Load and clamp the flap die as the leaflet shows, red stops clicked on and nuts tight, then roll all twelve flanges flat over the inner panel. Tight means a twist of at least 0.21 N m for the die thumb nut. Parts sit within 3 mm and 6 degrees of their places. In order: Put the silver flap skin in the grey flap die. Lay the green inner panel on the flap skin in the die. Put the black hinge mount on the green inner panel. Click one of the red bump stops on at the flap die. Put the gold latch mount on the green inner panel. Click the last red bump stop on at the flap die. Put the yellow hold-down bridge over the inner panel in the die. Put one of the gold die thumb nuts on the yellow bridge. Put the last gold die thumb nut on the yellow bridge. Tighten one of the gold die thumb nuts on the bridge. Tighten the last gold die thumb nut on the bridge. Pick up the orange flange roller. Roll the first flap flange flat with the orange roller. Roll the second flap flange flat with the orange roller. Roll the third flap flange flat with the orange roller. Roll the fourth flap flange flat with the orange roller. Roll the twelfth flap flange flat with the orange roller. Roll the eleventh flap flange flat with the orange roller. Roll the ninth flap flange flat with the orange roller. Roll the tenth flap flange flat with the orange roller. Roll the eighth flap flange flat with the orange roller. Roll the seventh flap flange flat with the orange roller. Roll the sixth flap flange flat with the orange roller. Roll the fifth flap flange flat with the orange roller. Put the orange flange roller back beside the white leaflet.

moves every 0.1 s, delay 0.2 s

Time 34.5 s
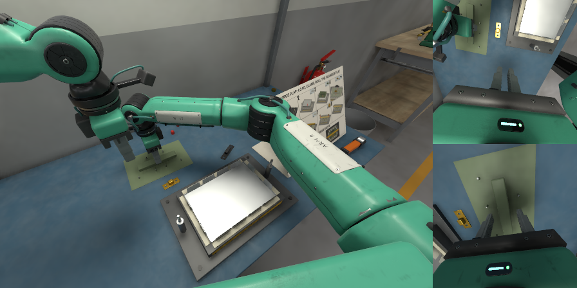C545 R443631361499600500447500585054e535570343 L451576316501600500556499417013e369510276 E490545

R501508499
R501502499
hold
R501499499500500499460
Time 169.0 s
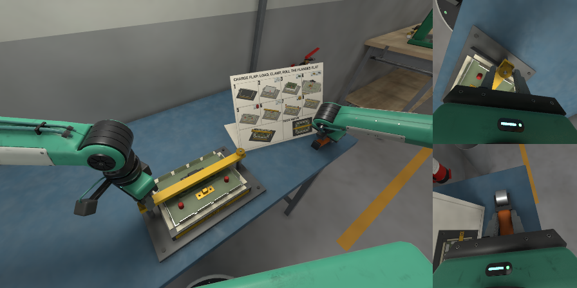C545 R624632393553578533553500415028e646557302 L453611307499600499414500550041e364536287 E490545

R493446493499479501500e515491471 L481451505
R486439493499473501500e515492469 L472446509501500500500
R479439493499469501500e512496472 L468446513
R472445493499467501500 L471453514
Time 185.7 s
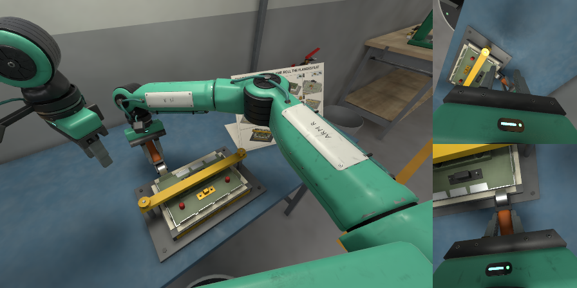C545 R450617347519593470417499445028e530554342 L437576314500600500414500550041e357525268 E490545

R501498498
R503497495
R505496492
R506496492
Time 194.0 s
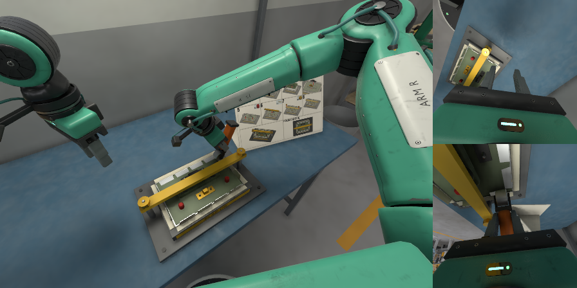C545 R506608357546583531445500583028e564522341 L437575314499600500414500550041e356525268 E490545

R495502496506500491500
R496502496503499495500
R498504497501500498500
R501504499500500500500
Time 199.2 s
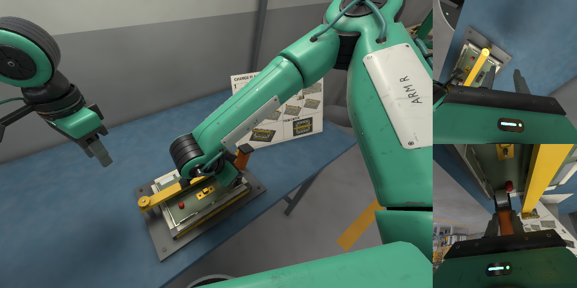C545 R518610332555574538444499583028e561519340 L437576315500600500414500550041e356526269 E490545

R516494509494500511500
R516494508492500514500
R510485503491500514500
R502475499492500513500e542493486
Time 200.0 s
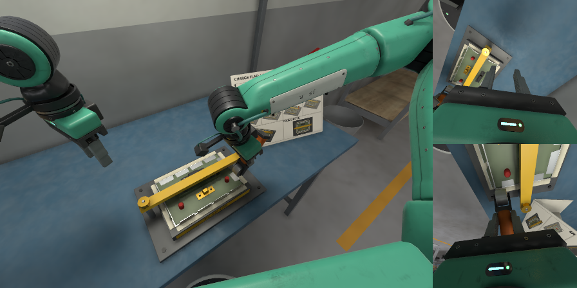C545 R523596335524596516444500583028e599518332 L437575315500600500414500550041e356526268 E490545

R498506500
hold
R500498498
hold
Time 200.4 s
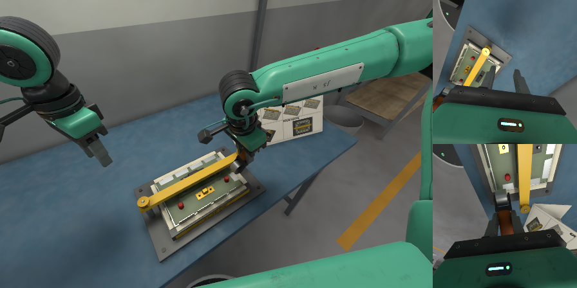C545 R522597335519597513444500583028e602520331 L437576315500600500414500550041e356526268 E490545

hold
hold
R501499500
hold
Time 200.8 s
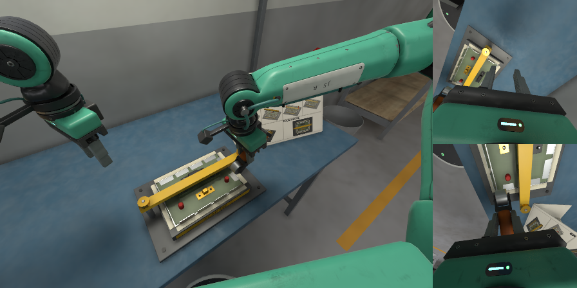C545 R522597335519597513444500583028e602520331 L437575315500600500414500550041e356526268 E490545

hold
hold
B496501500
B486504500
B472509500
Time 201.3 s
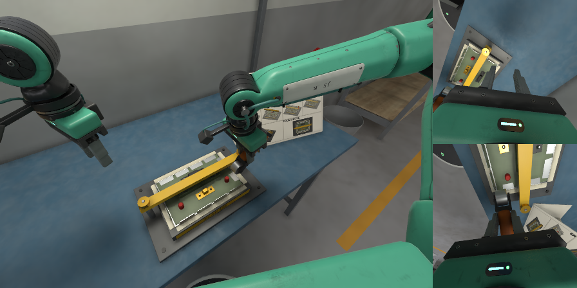C545 R522597335519597513444500583028e602520331 L437575314500600500414500550041e356526268 E490545

B459514500
R499496494 B450517501
B445518501
B445517500
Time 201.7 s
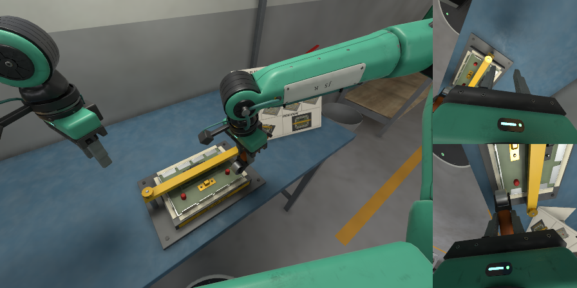C545 R523597334519597513444500583028e601520327 L437575313499600500414499550041e355525264 E490545

B450516500
B459513500
B471509500
B486505500
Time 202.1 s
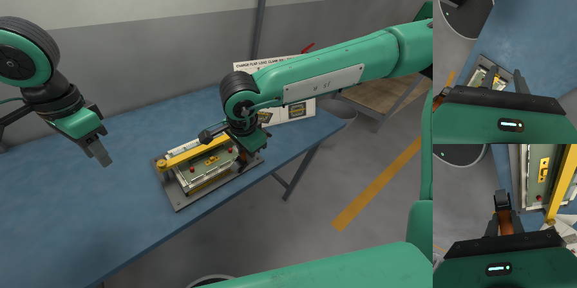C544 R522597335519597513444500583028e602521331 L437575315500600500414499550041e356526267 E490545

hold
hold
hold
hold
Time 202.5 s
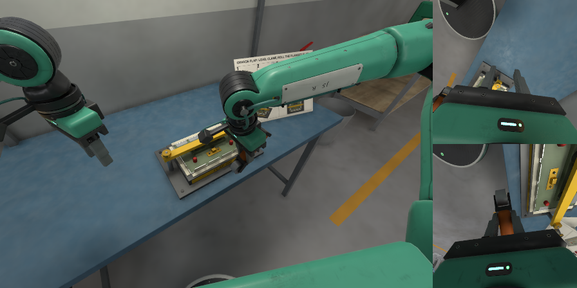C545 R522597336519597513444500583028e602521332 L437576315500600500414500550041e356526269 E490545

hold
hold
hold
hold
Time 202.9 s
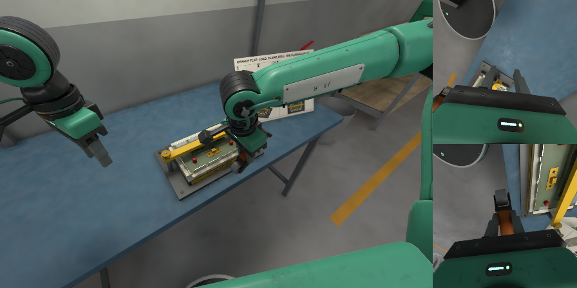C545 R522597335519597513444500583028e602520332 L437575315499600500414499550041e356526269 E490545

hold
hold
R500501500499507502500 L492486497
R500505503498515505500 L482473497
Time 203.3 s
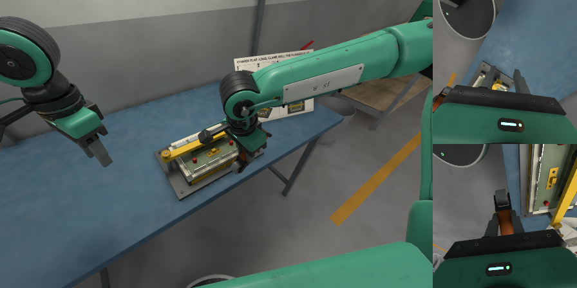C545 R522597335519597513444500583028e602520331 L437576314500600500414500550041e356526268 E490545

R499508505497523508500 L473460495
R498509505497528510500 L468454494e491495475
R498509505497531511500 L472459494e494494479
R498508505498532512500 L480470494
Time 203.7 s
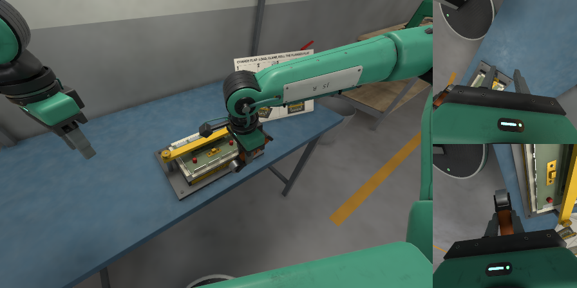C545 R522600337513599505467499594028e606525331 L428563313500600500414500550041e352525259 E490545

R499508506500533512500e518511493 L491483496
R499508506502532512500e517508492
R498508505503532511500e516508493 L501499499
R498508505504532511500e514507493 L500500499
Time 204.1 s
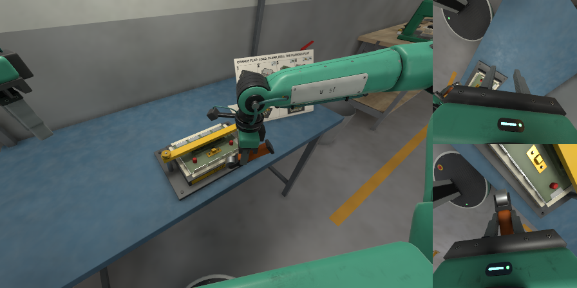C545 R521604340497600501514499599028e614530329 L421552312500600500414500550041e351523255 E490545

R499508507506532511500
R499508507507532510500
R499510506507531509500
R500512505507528507500
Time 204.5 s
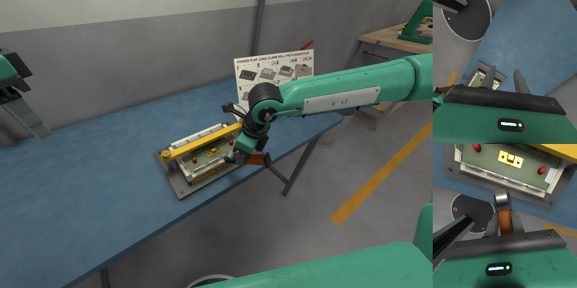C545 R520609343483598513558499581028e620533326 L421553312500600500414500550041e351523255 E490545

R500513503505519504500
R500513500503510502500e496506505
R500508499e498503503
Re497502502
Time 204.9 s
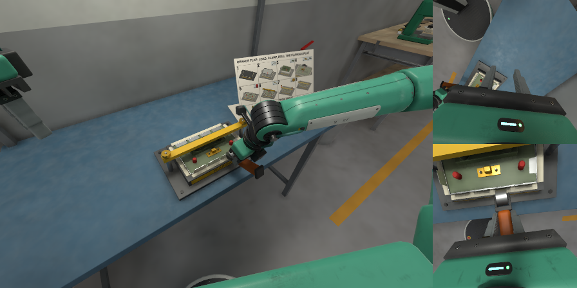C545 R520615345482594527582500557028e619536328 L421553312500600500414500550041e351524255 E490545

R500498499
hold
hold
hold
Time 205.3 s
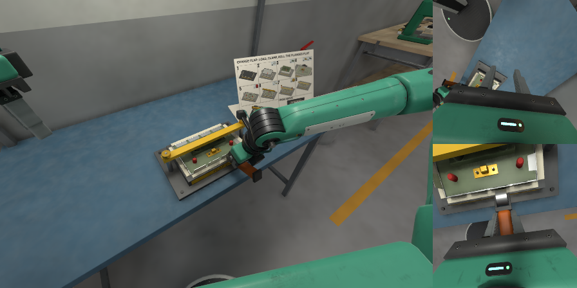C545 R520617345482594528583499556028e618537328 L421553312499600500414500550041e351524255 E490545

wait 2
L500499498
hold
L500499499
hold
R499498501499501500500
R496499505497501498500
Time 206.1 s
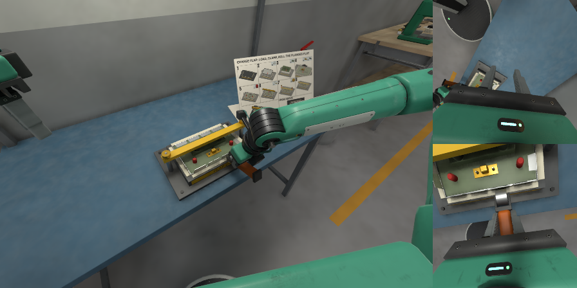C545 R520617345482594528583499556028e618537328 L421553312500600500414500550041e351524255 E490545

R494498507496500498500
R494496505
R496494505498500498500
R497493505495500496500e488491505
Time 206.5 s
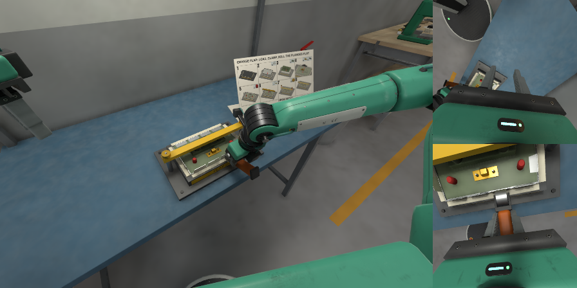C545 R518617347484596524584500555028e615536330 L421553312499600500414500550041e351524255 E490545

R496492507491500494500
R495492507488500492500
R495491508487500491500
R494492509487500491500
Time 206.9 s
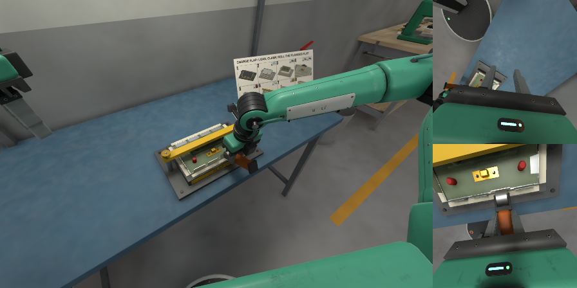C545 R517614349494599509583500555028e608533333 L421553312499600500414499550041e351524256 E490545

R494493511486500491500
R494493510484500490500
R493494511486501490500
R492496512488501491500
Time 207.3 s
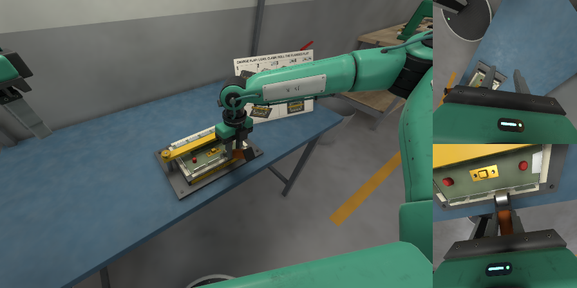C545 R515611352510598484583500556028e597533339 L421553312499600500414499550041e351524256 E490545

R493496511486500491500
R494498510486500491500
R495498508485500489500
R495500508485500489500
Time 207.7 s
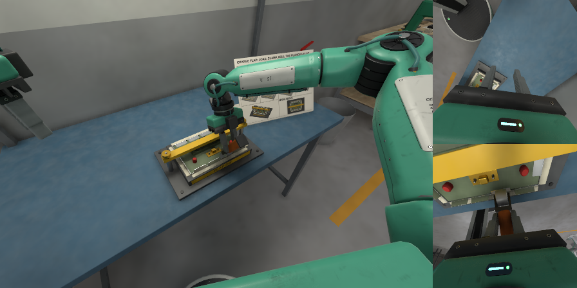C545 R513609356524590464583500555028e584535343 L421553312499600500414499550041e351524256 E490545

R495501508486500491500
R496503507488500492500e468513506
R497504506490500494500e473511504
R498504505493500495500e477506502
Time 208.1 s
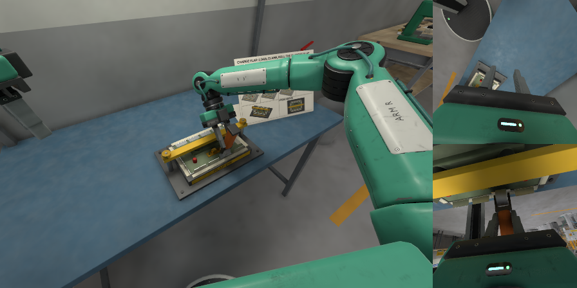C545 R511609359536576446583500555028e570540346 L421553312500600500414500550041e351524255 E490545

R499506503e483503502
R499505502e490499500
R502504497504500503500e502493499
R507501490509500506500
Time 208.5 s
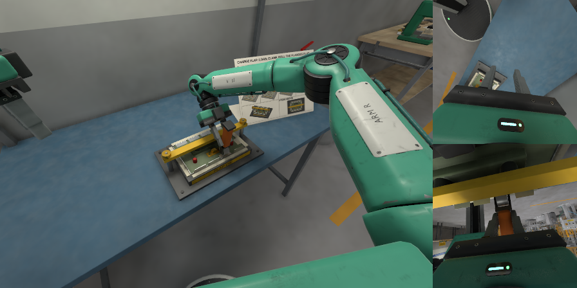C545 R509609361539571441583499555028e563541347 L421553312500600500414500550041e352524255 E490545

R512498485515500509500
R501500499500500500500
hold
hold
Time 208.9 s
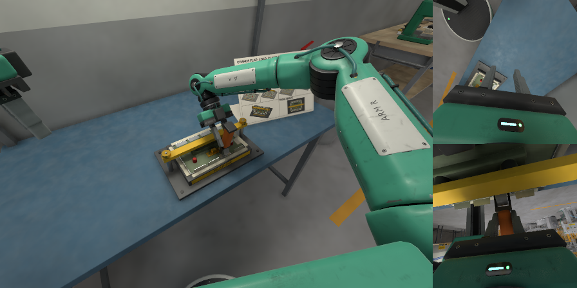C545 R510609360537574444583499555028e565538346 L421552312500600500414499550041e351524255 E490545

R501499498
hold
hold
L501500499
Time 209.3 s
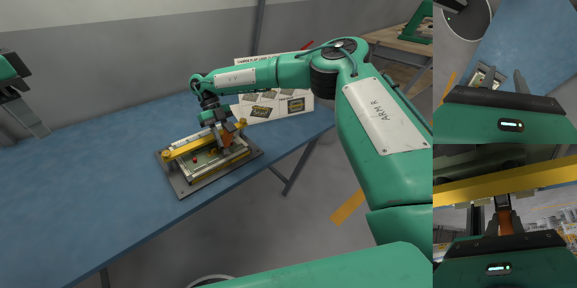C545 R509609360537574444583499555028e565538346 L421552312500600500414500550041e352524255 E490545

hold
R504499496503500502500
R507499493507499505500
R511498489513499509500
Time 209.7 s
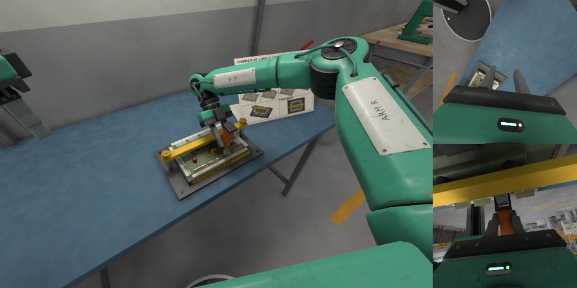C545 R510609359537575446583499555028e567537345 L421553312500600500414500550041e352524255 E490545

R514496485518500512500
R518494483520500513500
R520494482521500514500
R521499484521500514500
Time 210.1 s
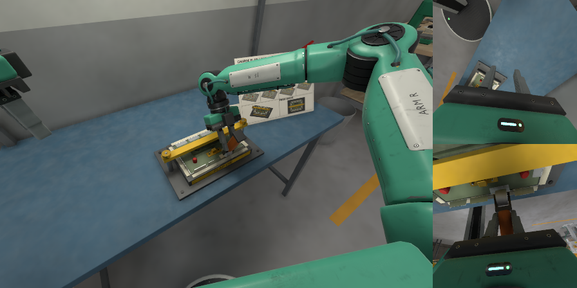C545 R515609354524591466583499556028e585529341 L421553312500600500414500550041e351524255 E490545

R522505488520500514500 L501499499
R520510492520500514500e547500477
R517513496521500514500
R511513499521500513500
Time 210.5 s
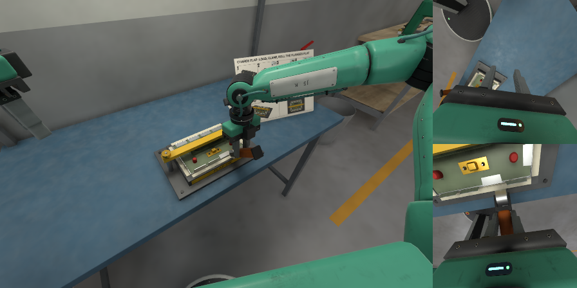C545 R524611349503600497583499556028e608526331 L421553312500600500414500550041e351524255 E490545

R506511501520500513500
R502506501514500510500
hold
hold
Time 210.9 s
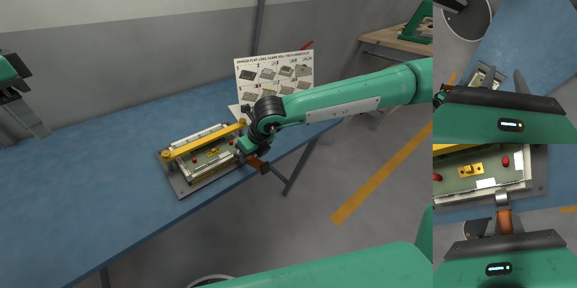C545 R526616350485596524583500556028e621531324 L421553312500600500414500550041e351524255 E490545

R499499499
hold
R499498502
R497497507
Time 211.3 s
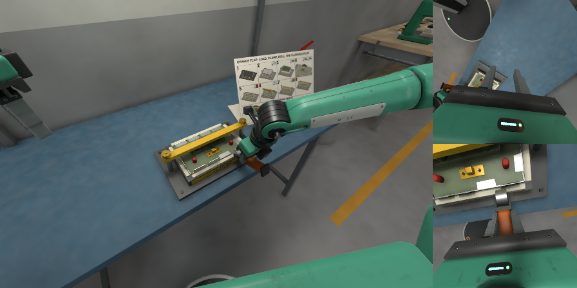C545 R526617350484596524583500556028e622532324 L421553312500600500414500550041e351524255 E490545

R495497508
R496496506
R496495506498500498500e490494505
R495492508495500496500e485491507
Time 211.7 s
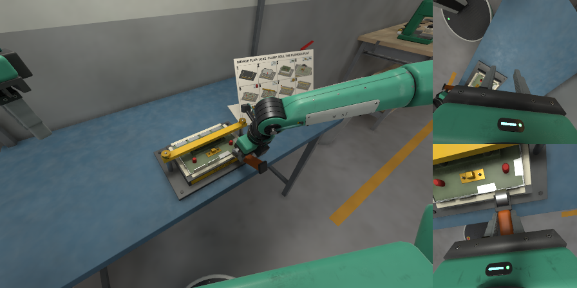C545 R525617352486596522583500556028e619531326 L421553312499600500414499550041e351524255 E490545

R495492507490500493500e478492511
R494491509488500492500e475493513
R494490509486500491500e473493514
R493492510487500491500
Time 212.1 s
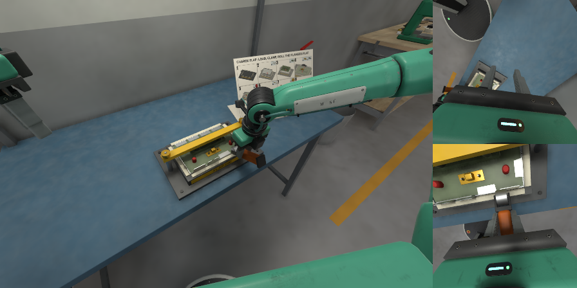C545 R524614354496600508583499556028e611528330 L421553312499600500414499550041e351524256 E490545

R493493510486500491500
R493494511485500490500
R493495510485500490500
R493497510486500491500
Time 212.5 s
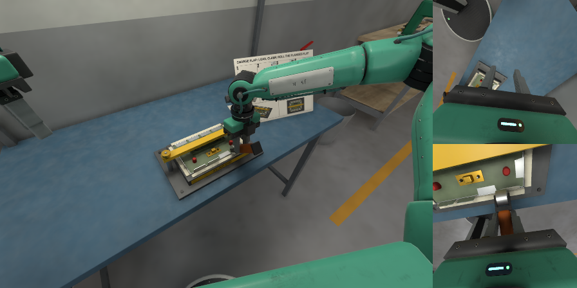C545 R522611357511598484583500556028e599527336 L421553312499600500414499550041e351524256 E490545

R494498509486500491500
R495498508485500490500
R494500508485500490500
R494501508485499490500
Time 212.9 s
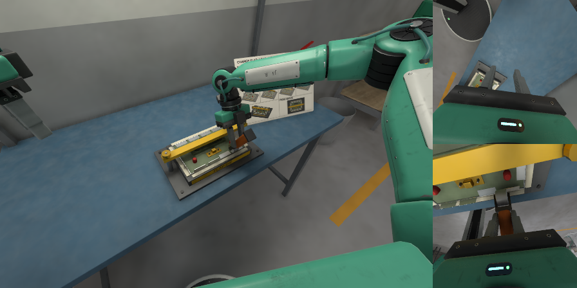C545 R519609361525589463583500555028e585530342 L421553312499600500414499550041e351524256 E490545

R495502507486499491500
R495504506488500492500
R497504505491500495500
R498505505494500497500
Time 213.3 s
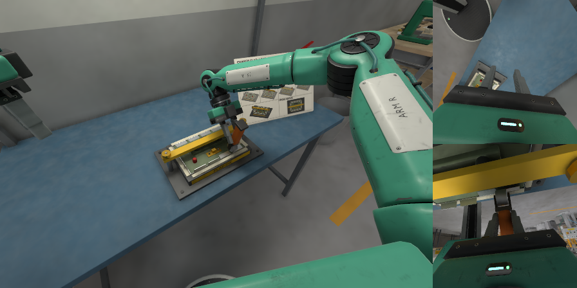C545 R517608364538575445583499556028e570537346 L421553312500600500414499550041e351524256 E490545

R499506503497500499500
R500506502500500500500
R504504496505500503500
R507498489512500508500e528481494
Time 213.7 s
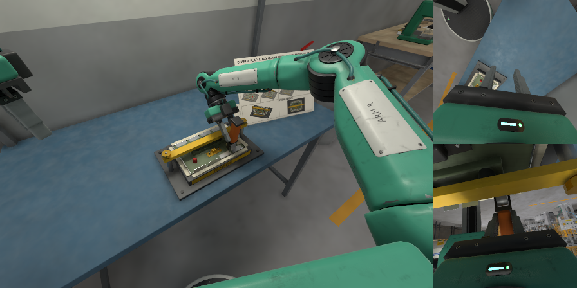C545 R516610366540570441583500556028e565540346 L421553312500600500414500550041e352524255 E490545

R510496483516500511500e541475489
R510495478519500513500e546475486
R505493474520500514500e547476483
R498493469521500514500
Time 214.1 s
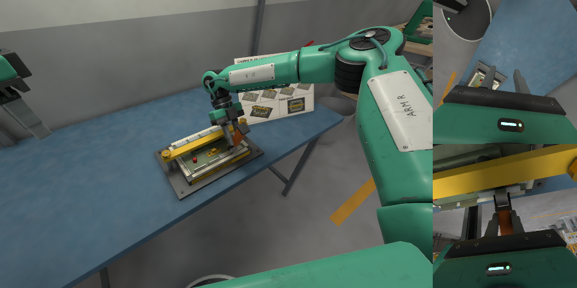C545 R519609360529586459583499556028e582530342 L421553312500600500414500550041e351524255 E490545

R490498464521500514500
R483504462520500514500
R480510466520500514500
R480513472521500514500
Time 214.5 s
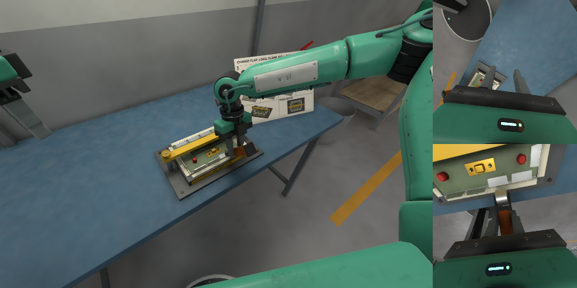C545 R515610346509599488583499556028e596523335 L421553312500600500414500550041e351524255 E490545

R483513481521500514500
R488512489520500513500
R491507498514500510500e499501500
R493502505506500505500e496501501
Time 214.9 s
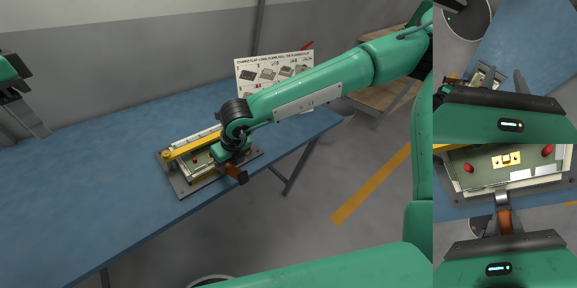C545 R508616337489598519583499556028e598522334 L421553312500600500414500550041e351524255 E490545

R495498508e495499501
R497497506e496499501
R498495505498500498500e495499501
R497493507495500496500
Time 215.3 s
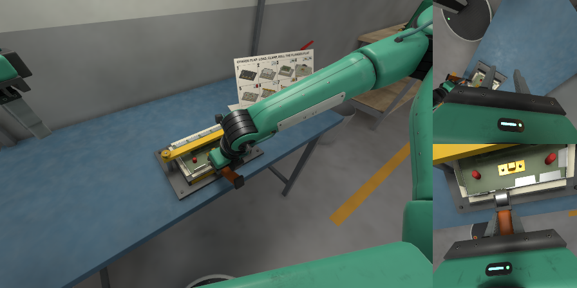C545 R506616339485596523583500556028e596521334 L421553312500600500414500550041e351524255 E490545

R496492509491500493500
R496493509487500491500
R495493508485500490500
R495492509486500490500
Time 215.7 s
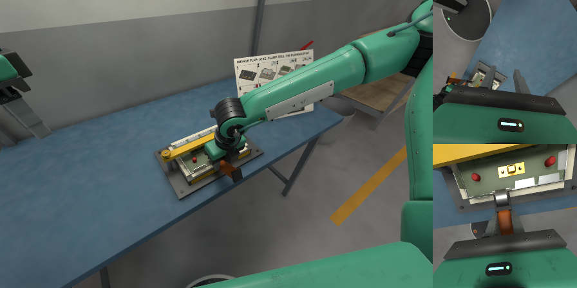C545 R504614341495600508583499556028e592520336 L421553312500600500414500550041e351524256 E490545

R494493510486500490500
R495493508484500490500
R495494509484500490500
R496494507484500490500
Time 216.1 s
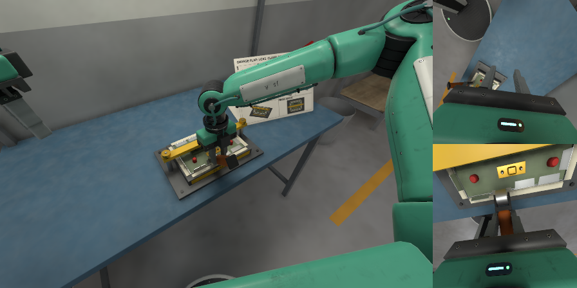C545 R502611345510598486583499556028e583523340 L421553312499600500414499550041e351524256 E490545

R496495507485500490500
R496497507485500490500
R495499507484500490500
R494500508484500490500
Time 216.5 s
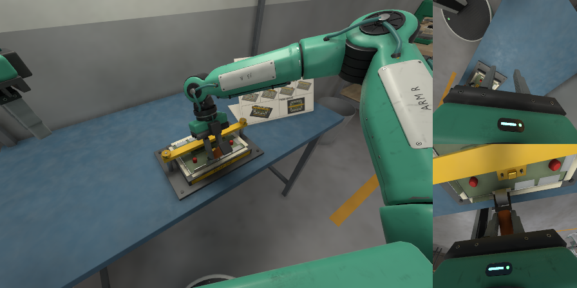C545 R501608348525590464583499556028e571529343 L421553312499600500414499550041e351524256 E490545

R495499507485500490500
R496502506488500492500
R497504505491500494500e475516503
R498503504494500496500e480511502
